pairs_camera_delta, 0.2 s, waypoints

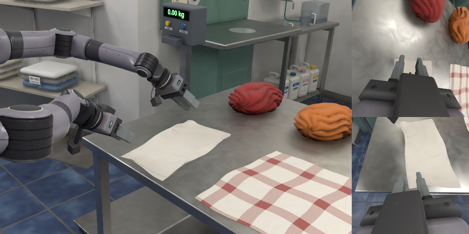R -143 52 1108, 52 38 77, 78 16 -60, 30. L 50 -39 1328, 67 57 48, 64 -11 -76, 30. Camera 1403, 2 -92 -39

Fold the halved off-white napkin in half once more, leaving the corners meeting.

R: position x=-8 y=-8 z=-13 rotation rx=-0.4 ry=+0.4 rz=+0.7 | L: position x=-5 y=-5 z=-16 rotation rx=+2.0 ry=+6.2 rz=+7.2
